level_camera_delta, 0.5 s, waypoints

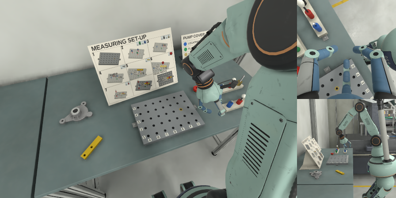R 290 518 349, 51 84 -19, -60 18 -78, 41, tips 0 -32 146, 23 13 146, -23 13 146. Base. Head -18 52. Camera 624, 0 79 62, 100 0 0

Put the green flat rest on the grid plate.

R488513532527532524497t500506500i500500500m500500500 B500500500 E501500
